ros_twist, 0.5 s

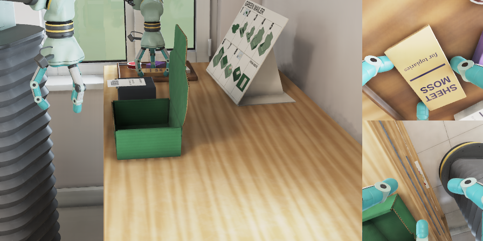R 444 -238 951, 0 0 -100, -87 50 0, 74, tips 0 -45 147, 39 23 146, -39 22 147. L 363 589 799, 0 -1 -100, -35 94 -1, 82, tips 0 48 147, 43 -25 146, -43 -25 146. Base. Camera 1042 -1345 1355, -27 90 -34, 96 28 0

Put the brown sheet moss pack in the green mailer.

right_twist: {linear: {x: 0.000, y: 0.000, z: 0.000}, angular: {x: 0.00, y: 0.00, z: 0.00}}
right_gripper: {position: 0.074}
right_thumb: {thumb_x: 0.000, thumb_y: 0.000, thumb_z: 0.000}
right_index: {index_x: 0.000, index_y: 0.000, index_z: 0.000}
right_middle: {middle_x: 0.000, middle_y: 0.000, middle_z: 0.000}
left_twist: {linear: {x: 0.000, y: 0.000, z: 0.000}, angular: {x: 0.00, y: 0.00, z: 0.00}}
left_gripper: {position: 0.069}
left_thumb: {thumb_x: 0.000, thumb_y: -0.012, thumb_z: -0.001}
left_index: {index_x: -0.009, index_y: 0.006, index_z: -0.001}
left_middle: {middle_x: 0.014, middle_y: 0.008, middle_z: -0.001}
cmd_vel: {linear: {x: 0.000, y: 0.000}, angular: {z: 0.000}}
